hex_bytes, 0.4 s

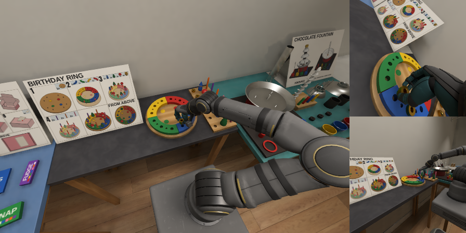R 30 532 409, 1 100 0, -69 0 72, 16, tips 14 24 104, 18 52 105, 3 53 105. Base. Camera 617, 0 78 63, 100 0 0

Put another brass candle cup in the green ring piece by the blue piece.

9A08B18787EF8006DEFBB800800800800800800800800800800800800
